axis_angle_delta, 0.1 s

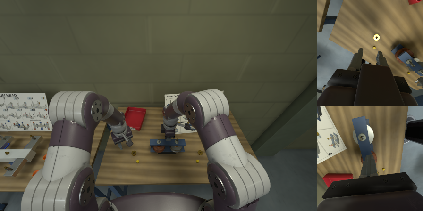R 436 -61 174, 0 0 -100, -100 0 0, 0. L 402 180 169, 1 -1 -100, 46 -89 1, 43. Base. Camera 25 0 836, 72 -1 -70, -1 -100 0

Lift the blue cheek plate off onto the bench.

right position: 1.2 0.0 -0.8; rotation: 0.99 0.11 0.00 0.5; gripper: 4.0
left position: 0.0 0.0 0.0
base: 0.0 0.0 0.0
